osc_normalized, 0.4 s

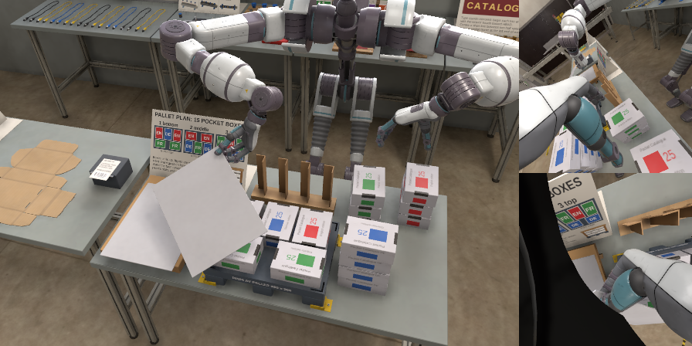R 667 -331 1021, 60 -73 -32, -21 25 -95, 0, tips 18 46 153, 26 61 153, 6 66 153. L 555 265 1083, 0 -1 -100, 1 100 -1, 119, tips 21 14 152, 30 -129 154, 6 -130 155. Base. Camera 1796 176 2035, -70 -23 -67, -27 96 -5

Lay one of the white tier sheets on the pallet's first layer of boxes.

[0.117, 0.196, 0.114, -0.010, -0.020, 0.602, 1.00, 0.000, 0.000, 0.000, 0.000, 0.000, 0.000, 0.000, 0.000, 0.000, 0.000, 0.000, 0.000, 0.000, 0.000, 0.000, -1.00, 0.000, 0.000, 0.000, 0.000, 0.000, 0.000, 0.000, 0.000, 0.000, 0.000, 0.000, 0.000]
